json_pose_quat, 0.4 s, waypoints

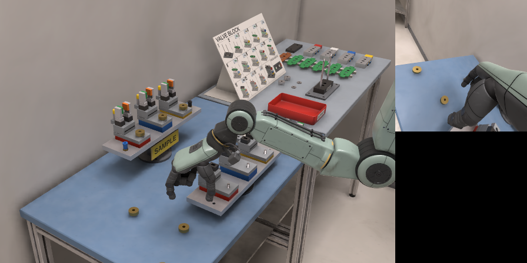R 594 114 979, 0 -1 -100, 97 26 -1, 52, tips 19 7 149, 19 105 150, 8 52 89, -13 48 80. Base. Camera 228 1074 1763, 29 -82 -50, -94 -34 0
{"arm": {"position": [0.594, 0.114, 0.979], "rotation": [0.003, 0.609, 0.793, -0.006], "gripper": 0.052, "thumb": [0.019, 0.007, 0.149], "index": [0.019, 0.105, 0.150], "middle": [0.008, 0.052, 0.089], "ring": [-0.013, 0.048, 0.080]}, "base": [0.000, 0.000, 0.000]}

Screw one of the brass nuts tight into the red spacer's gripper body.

{"arm": {"position": [0.611, 0.227, 0.950], "rotation": [-0.001, 0.543, 0.840, -0.002], "ring": [-0.013, 0.048, 0.079]}}
